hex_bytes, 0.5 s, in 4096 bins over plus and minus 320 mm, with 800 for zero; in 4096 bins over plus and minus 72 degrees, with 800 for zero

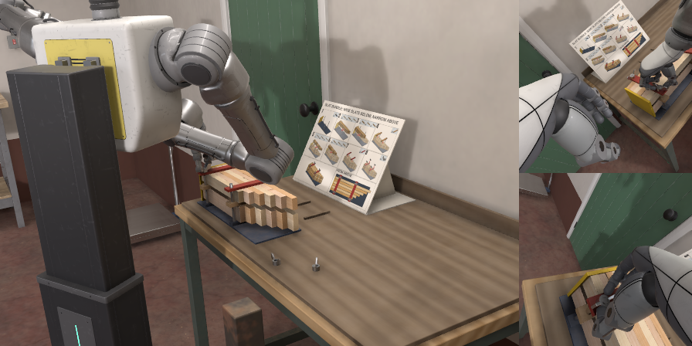R -218 576 1849, 0 100 0, 35 0 93, 9, tips 17 33 122, 18 69 123, 7 47 80, -11 43 71. L -377 402 1985, 2 100 -10, -99 0 -14, 40, tips 14 -23 135, 24 -79 136, 6 -79 135, -11 -79 132. Base. Camera 716, -2 31 95, 100 8 0

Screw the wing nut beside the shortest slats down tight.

8057FA8007F8806AA8E4E8008008008017FD7F98008008008008008008008008008008008009C7800800800800800800800800800800800800800800800
